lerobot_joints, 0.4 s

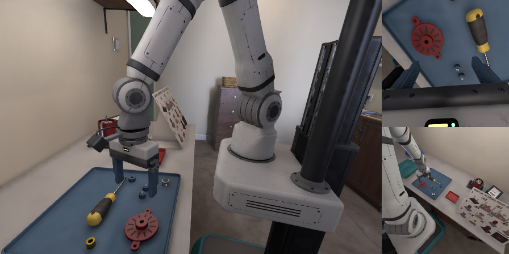R joints -42 23 128 -1 29 -35, 360 272 880, 1 0 -100, 98 -22 1, 96. Torso joints 484. Base. Camera 156 613 1164, 19 -93 -31, -97 -22 6
{"j1.pos": -42.3, "j2.pos": 23.1, "j3.pos": 127.8, "j4.pos": -0.6, "j5.pos": 29.0, "j6.pos": -34.5, "grip.pos": 88, "t1.pos": 484.2, "forward.pos": 0.0, "left.pos": 0.0, "turn_left.pos": 0.0}

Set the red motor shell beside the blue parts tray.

{"j1.pos": -30.5, "j2.pos": 21.6, "j3.pos": 125.0, "j4.pos": -0.9, "j5.pos": 33.3, "j6.pos": -46.2, "grip.pos": 88, "t1.pos": 484.2, "forward.pos": 0.0, "left.pos": 0.0, "turn_left.pos": 0.0}
